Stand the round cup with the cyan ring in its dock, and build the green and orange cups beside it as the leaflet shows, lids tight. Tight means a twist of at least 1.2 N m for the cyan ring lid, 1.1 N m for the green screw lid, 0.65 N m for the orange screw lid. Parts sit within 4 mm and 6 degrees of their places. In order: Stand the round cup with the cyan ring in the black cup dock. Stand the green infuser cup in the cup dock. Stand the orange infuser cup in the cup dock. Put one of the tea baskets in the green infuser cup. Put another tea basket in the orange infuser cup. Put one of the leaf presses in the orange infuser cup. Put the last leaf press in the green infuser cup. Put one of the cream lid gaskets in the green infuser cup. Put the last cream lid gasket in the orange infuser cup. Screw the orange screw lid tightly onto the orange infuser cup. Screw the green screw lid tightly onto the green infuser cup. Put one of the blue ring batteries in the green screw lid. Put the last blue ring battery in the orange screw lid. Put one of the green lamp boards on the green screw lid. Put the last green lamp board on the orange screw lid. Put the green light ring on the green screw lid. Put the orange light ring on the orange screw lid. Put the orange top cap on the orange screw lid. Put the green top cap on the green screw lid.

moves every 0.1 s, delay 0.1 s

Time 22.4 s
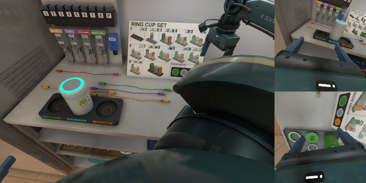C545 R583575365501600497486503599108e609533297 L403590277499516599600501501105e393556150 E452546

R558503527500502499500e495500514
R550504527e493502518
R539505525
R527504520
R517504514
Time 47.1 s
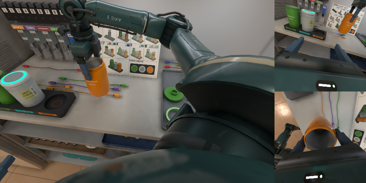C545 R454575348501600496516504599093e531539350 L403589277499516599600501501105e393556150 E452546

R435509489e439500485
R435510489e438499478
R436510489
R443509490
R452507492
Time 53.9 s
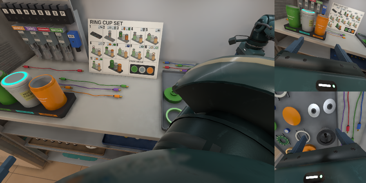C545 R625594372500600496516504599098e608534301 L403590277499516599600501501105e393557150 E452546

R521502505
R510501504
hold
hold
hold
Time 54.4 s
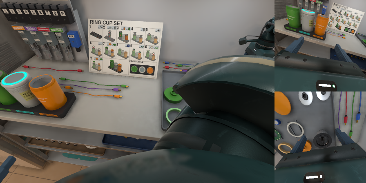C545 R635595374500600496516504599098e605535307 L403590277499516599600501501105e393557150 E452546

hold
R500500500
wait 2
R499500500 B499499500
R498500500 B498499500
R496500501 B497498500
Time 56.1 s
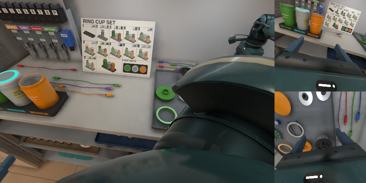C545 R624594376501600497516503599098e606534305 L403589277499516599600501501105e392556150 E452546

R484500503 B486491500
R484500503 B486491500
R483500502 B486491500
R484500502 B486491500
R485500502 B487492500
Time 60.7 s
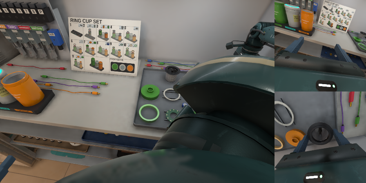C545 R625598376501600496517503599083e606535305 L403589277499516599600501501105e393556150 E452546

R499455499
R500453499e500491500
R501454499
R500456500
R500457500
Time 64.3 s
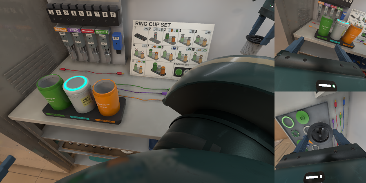C545 R625555376501600496517503599083e603519308 L403590277499516599600500501105e394556150 E452546

hold
hold
hold
R485502497
R470504495
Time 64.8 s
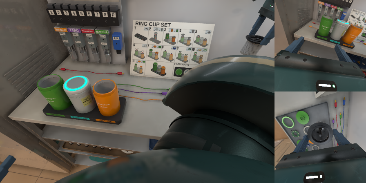C545 R624555376501600496517503598083e603520307 L403590277499516599600501501105e393556150 E452546

R454505492e508493478
R443505489e506490479
R437505487
R435503488
R435501489
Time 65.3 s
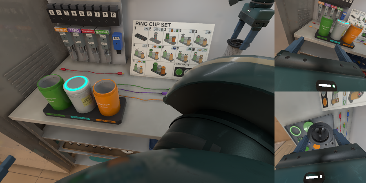C545 R601558372501600497517503599083e606517299 L403589277499516599600501501105e393556150 E452546

R434500490
R434500490
R433500490e494504518
R434500490e491506524
R432500490e487509531
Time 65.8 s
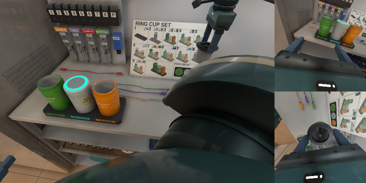C545 R567559366501600497517503599083e604516302 L403589277499516599600501501105e393556150 E452546

R433500489e483513536
R434500490e478522543
R435499490e469536551
R438498490e460546553
R456498493
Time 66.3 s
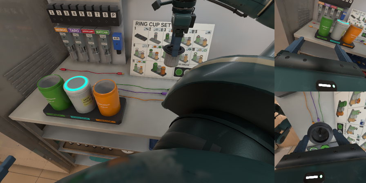C545 R532559361501600496517503599083e594527323 L403590277499516599600501501105e393556150 E452546

R476499496
R488499498e489508509
R490499499e492500506 Le499499500
R489499499e493497505 Le499499501
R488498499e491499506
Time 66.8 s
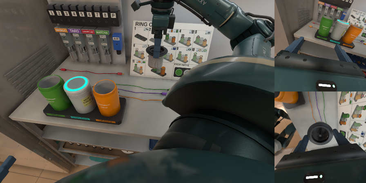C545 R518559359501600496517503598083e582538335 L403590277499516599600501501105e393557150 E452546

R488498498e490500506
R489499498e492499506 Le500501500
R489498498
R489498498
R489499498
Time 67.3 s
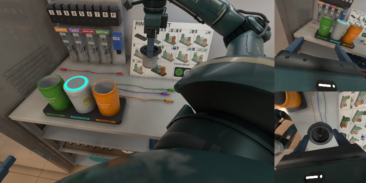C545 R512558358501600496517503598083e578536338 L403590277499516599600501501105e393556150 E452546

R483500498
R464499495e469498515
R444498492e453495521
R434497489e446487520
R433497489e445479515
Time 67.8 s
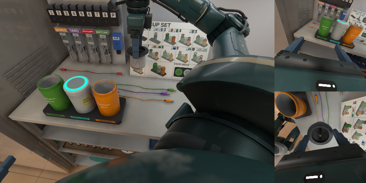C545 R497557356501600496517504598083e565536345 L403590277499516599600501501105e393556150 E452546

R434497489e446473509
R434497489e447469503
R434498489e444475499
R434497488e440483495
R435499488
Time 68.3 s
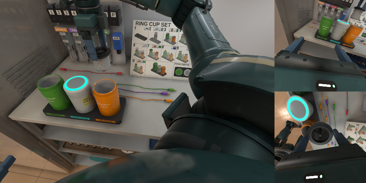C545 R462556351501600496517503598083e536523349 L403589277499516599600501501105e393556150 E452546

R435501488
R435504487
R438507486
R447510488
R458512491
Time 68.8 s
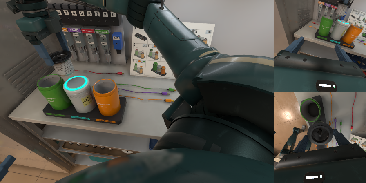C545 R426557343501600496517503598083e498520338 L403589277499516599600501501105e393556150 E452546

R471511494
R482507496
R492503498
R498501500
hold
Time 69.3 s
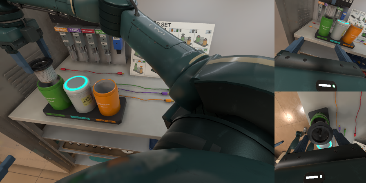C545 R415561341501600497517503599083e489521333 L403589277499516599600501501105e393556150 E452546

hold
hold
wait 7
R498505499
R496511497
R497514498
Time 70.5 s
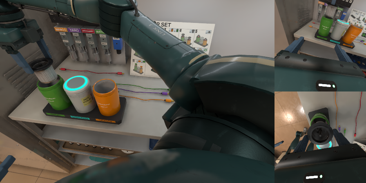C545 R414562341501600496517503599083e489522333 L403589277499516599600501501105e393556150 E452546

R499514499
R500519499
R500524499
R500526500
R501523500
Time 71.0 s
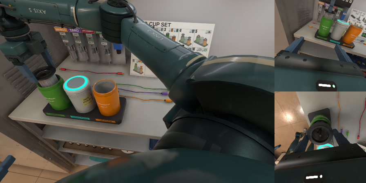C545 R414572340501600496517503599083e489527334 L403589277499516599600501501105e393556150 E452546

R500518500
R500512500
R500506500
hold
hold
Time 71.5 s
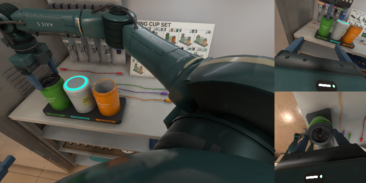C545 R414580340500600497517503599083e490530335 L403589277499516599600501501105e393556150 E452546

R500504500499500499514
R500504500499500500509
R500504500499500500500
hold
R501502500
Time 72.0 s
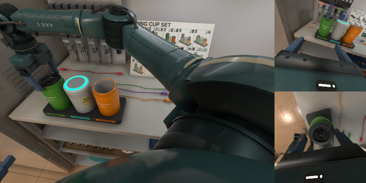C545 R413580340500600498517502599092e490530335 L403589277499516599600501501105e393556150 E452546

R501493501
R501483502
R500478501
R500481499
R500490499
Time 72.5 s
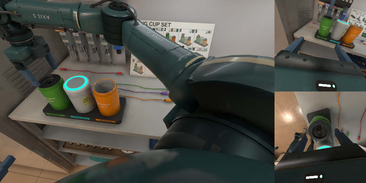C545 R414573340501600497517503599092e490528335 L403589277499516599600501501105e393556150 E452546

hold
hold
B499499500
R500500500 B494496500
B485490500
B475482500
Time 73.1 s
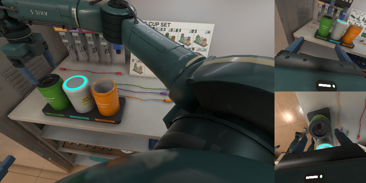C545 R414572340501600497517503599092e489527334 L403589277499516599600500501105e393556150 E452546

B466475500
B458470500
B453468500
B451466499
B453466499
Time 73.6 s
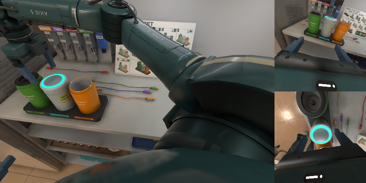C545 R414572340501600497517503599092e486527335 L403589277499516599600501501105e390556150 E452546

B456468500
B461472500
B469478500
B478485500
B489492500
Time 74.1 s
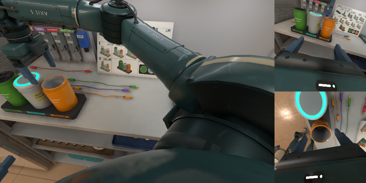C545 R414571340500600497517503599092e488527335 L403589277499516599600501501105e391556150 E452546

hold
hold
hold
hold
hold
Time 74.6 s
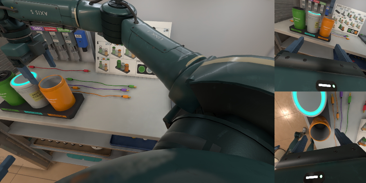C545 R414572340501600497517503599092e490527334 L403589277499516599600501501105e393556150 E452546

hold
R502500501500500500506
R513502503
R527503507
R543505512
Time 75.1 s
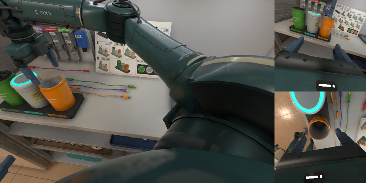C545 R417572341501600497517503599098e492527336 L403589277499516599600501501105e393556150 E452546

R554506514
R559508513
R560509513
R561508513
R563507513
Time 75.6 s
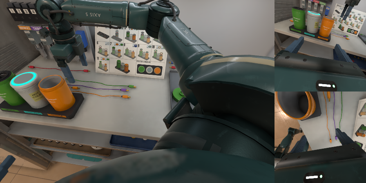C545 R446576348500600497517503599098e519529348 L403589277499516599600501501105e393556150 E452546

R563507514
R562508515
R562509515
R562509515
R564508516
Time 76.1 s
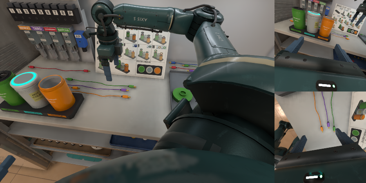C545 R478580355500600497517503599098e551533349 L403589277499516599600501501105e393556150 E452546

R564507517
R564508516
R564510515
R563510513
R563509513
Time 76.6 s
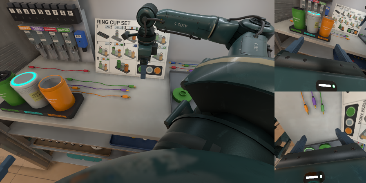C545 R512585363500600497517503599098e580537337 L403589277499516599600501501105e393556150 E452546

R561508514e534505468
R560508516e528506470
R561508516e524506471 Le501501500
R562507515e521504472
R562508516e517504475
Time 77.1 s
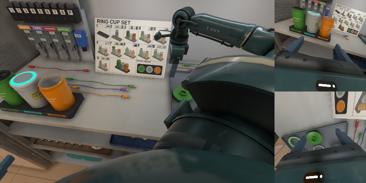C545 R544589370500600497517503599098e598540320 L403589277499516599600501501105e393556150 E452546

R562509516
R561508516
R560508514
R553506513
R544505511e502502496
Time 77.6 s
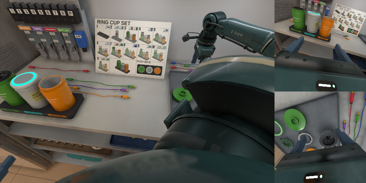C545 R576593378500600496517504599098e604541309 L403589277499516599600501501105e393557150 E452546

R531503509
R520502506
R510501503
hold
hold
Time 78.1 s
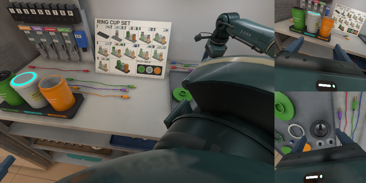C545 R588594381500600497517503599098e605541308 L403589277499516599600501501105e393556150 E452546

hold
hold
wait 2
R500510500
R501520501
R501521501
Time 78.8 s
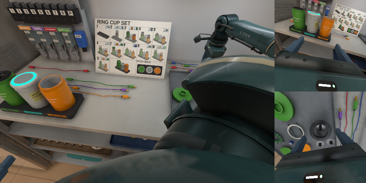C545 R588597381501600497517503599098e605541308 L403589277499516599600501501105e393556150 E452546

R500516501
R500508500
hold
hold
R500500500500500500475
hold
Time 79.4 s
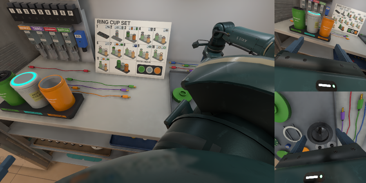C545 R588603381501600497517503599098e604541309 L403589277499516599600501501105e393556150 E452546

hold
hold
hold
hold
R500495500
R500485500
